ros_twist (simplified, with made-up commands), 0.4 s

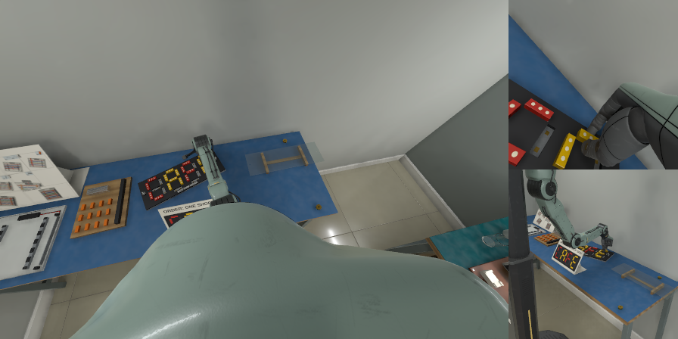R 757 130 36, 2 1 -100, 97 24 2, 2, tips 20 41 149, 22 69 151, 8 53 80, -13 50 71. Base. Camera 95 -18 863, 50 -14 -86, -26 -96 0

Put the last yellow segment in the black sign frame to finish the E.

twist: {linear: {x: 0.000, y: 0.000, z: 0.000}, angular: {x: 0.00, y: 0.00, z: 0.00}}
gripper: {position: 0.004}
thumb: {thumb_x: -0.002, thumb_y: -0.014, thumb_z: 0.003}
index: {index_x: -0.001, index_y: 0.014, index_z: 0.003}
middle: {middle_x: 0.000, middle_y: 0.000, middle_z: 0.000}
ring: {ring_x: 0.000, ring_y: 0.000, ring_z: 0.000}
cmd_vel: {linear: {x: 0.000, y: 0.000}, angular: {z: 0.000}}
